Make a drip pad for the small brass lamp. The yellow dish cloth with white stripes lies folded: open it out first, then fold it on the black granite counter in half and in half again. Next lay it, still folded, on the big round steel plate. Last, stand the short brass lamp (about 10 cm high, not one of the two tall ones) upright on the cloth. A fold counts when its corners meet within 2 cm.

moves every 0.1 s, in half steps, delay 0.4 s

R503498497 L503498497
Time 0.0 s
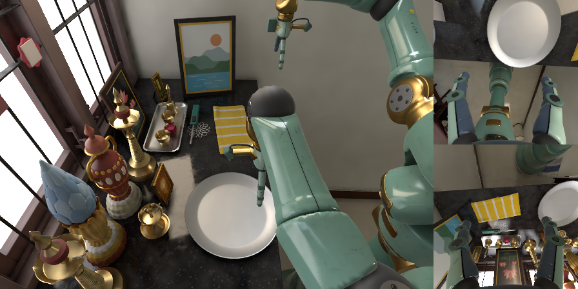C546 R539582411500600500496500400083t500451596i500549597e601549414 L517599321500600500504500600083t500550596i500451597e531565260

hold
R499500492495498504500
R493504486489494510500e499504503
R485508476482488515500e501504502
R478508467478486521500e499506503
R471506459469484528500e499512504
R465502453463482534500e502514506
R458496447459484542500e500518506
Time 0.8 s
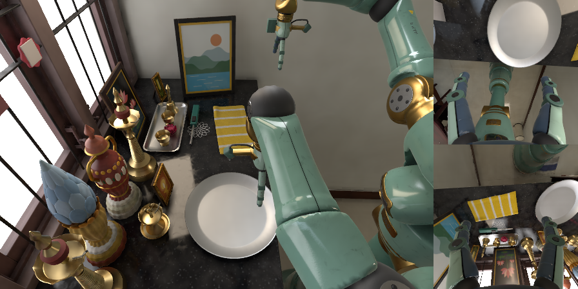C546 R538582410497600496498495400083t500450596i500549597e602550414 L517599321500600500504500600083t500550596i500451597e531565260

R453486444455488547500e501522508
R447474446451492555500e501524508
R444464454451500560500e501526508
R442454467452510561500e499530509
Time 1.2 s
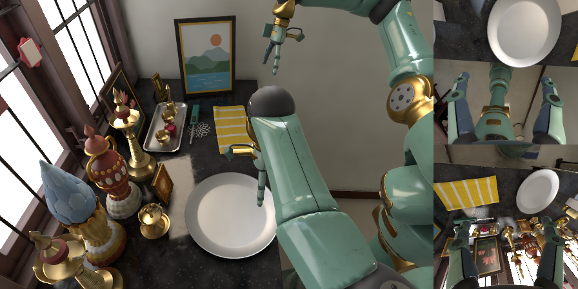C546 R531584401480594473513475404083t500450596i500549597e602552415 L517599321500600500504500600083t500550596i500451597e531565260

R440448485452522561500e499532509
R439448507453534559500e494534508
R442456529456546551500e496534508
R446472553461558539500e492536507
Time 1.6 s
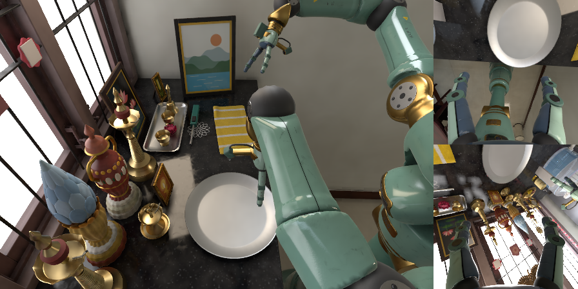C546 R518578390450565442533452418083t500450596i500549597e603557416 L517599321500600500504500600083t500550596i500451597e531565260

R454496569466568525500e489536506
R462524579470572506500
R475556581475572488500e487534505
R490586574481570471500e484536503
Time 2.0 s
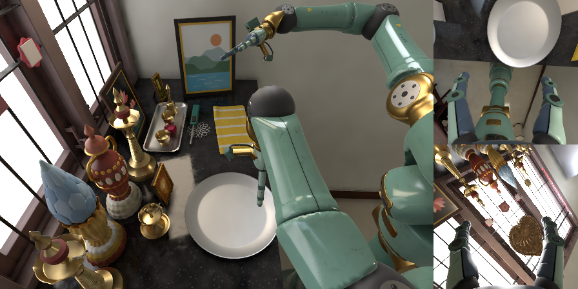C546 R504567391419516444537441428083t500450596i500549597e603563418 L517599321500600500504500600083t500550596i500451597e531565260

R507612557485564452500e482532502
R525628542487554439500e479530501
R538632536488546428500e478536499
R551628537486542424500e475538500
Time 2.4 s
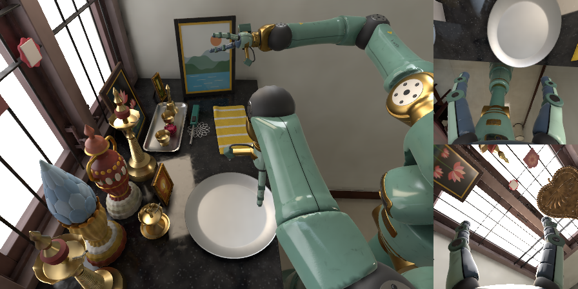C546 R494572409401503490505427432083t500450596i500549597e601570419 L517599321500600500504500600083t500550596i500451597e531565260

R558614533482540424500e472534499
R558592520478534429500e465532495
R544560504474528439500e459530493
R528532490471524449500e450528490
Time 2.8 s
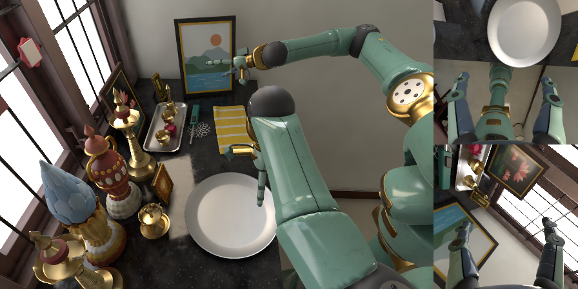C546 R498599420415545527448432448083t500450596i500549597e597576419 L517599321500600500504500600083t500550596i500451597e531565260

R518512479470518457500e447518489
R513502470472512463500
R512494468474508469500
R511488471477504472500
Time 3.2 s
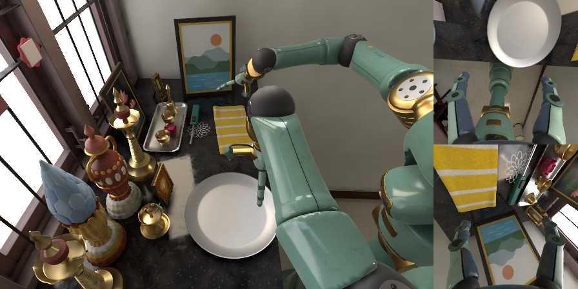C546 R510620425457584533410464474083t500450596i500549597e591582418 L517599321500600500504500600083t500550596i500451597e531565260

R508486474484500478500
R505488479488498485500e474496492
R505492485492500490500
R506494492496500495500
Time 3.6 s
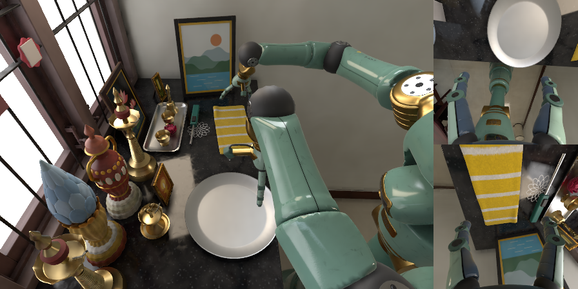C546 R513622420486598517401488488083t500450596i500549597e582585416 L517599321500600500504500600083t500550596i500451597e531565260

hold
hold
hold
hold
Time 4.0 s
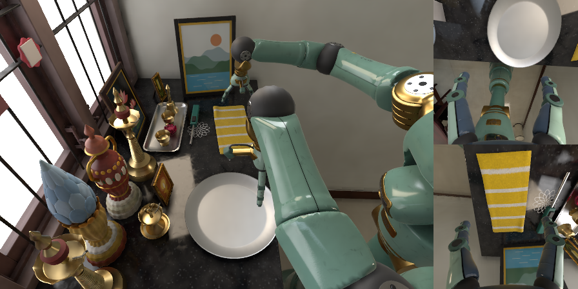C546 R514620416499600507401500489083t500450596i500549597e578585415 L517599321500600500504500600083t500550596i500451597e531565260

hold
R505496496
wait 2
Rt500501500i500499500 L502500499501502502500t500499500i500501500
L505500507503510503500t500497501i500505502
R501500497 L508502516506522506500t500494502i500509503
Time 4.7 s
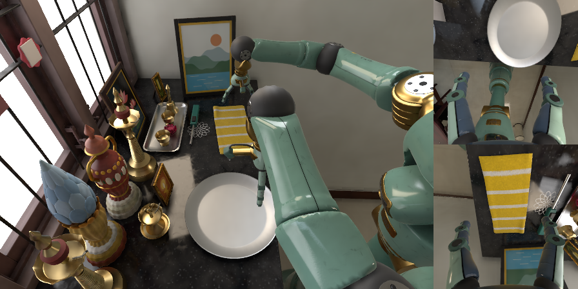C546 R514620415500600507401500489083t500450596i500549597e577585415 L517599321500600500504500600083t500550596i500451597e531565260

Rt500501500i500499500 L509504525509530507500t500497500i500502500
R501500497 L508504529512534509500t500496501i500506501
R501502497t500506502i500491503 L508504529512536511500t500501499i500499498
Rt500502500i500498500 L508504529512536511500t500498499i500500498
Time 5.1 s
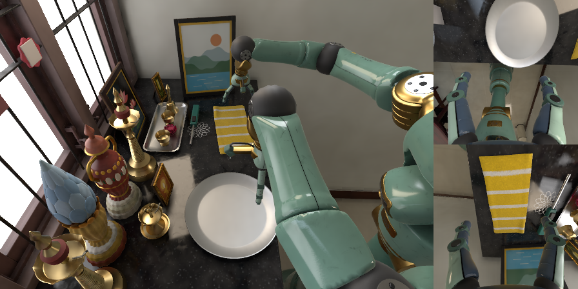C546 R514620415500600507401500489083t500451596i500548597e578585415 L517600323499600501509499600083t500548597i500453598e531565261

R501500496t500504501i500494501 L510504528512536509500t500498499i500500499
R501500496t500500499i500502498 L510504528512536509500t500496499i500503499
R501500497t500503500i500497500 L508504529512536511500t500496500i500504500
R501500497t500500499i500502499 L509504531510536511500t500496500i500504500
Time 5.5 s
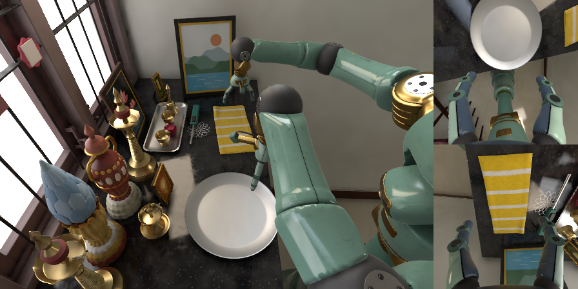C546 R514620415500600507401500489078t500455597i500544598e577585414 L518601330493599510535493594075t500544597i500458598e531566263

R501502497 L509504531510536511500t500497500i500504500
Ri500501500 L508504529512536509500t500498500i500504500
R501500497i500500499 L508506529512536509500t500498500i500504500
R501500496t500501500 L508506529512536511500t500493500i500504500
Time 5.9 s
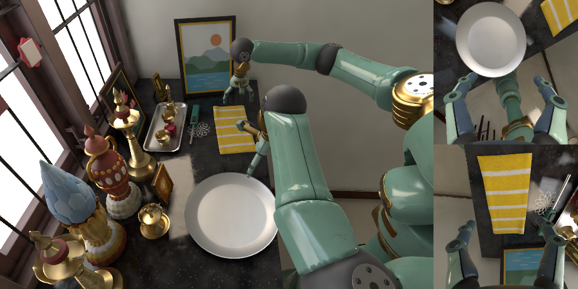C546 R514621415500600507401500489074t500457597i500542598e577586414 L519602337490597521559489580068t500540597i500461597e530569265

R501500497t500506501i500493501 L508504529512536511500t500502500i500504500
R501500497t500502500i500499500 L508504529512534509500i500504500
R501502497501500502500t500505500i500492501 L508504529512534509500i500504500
Rt500500499i500500499 L508504529512536511500i500505500
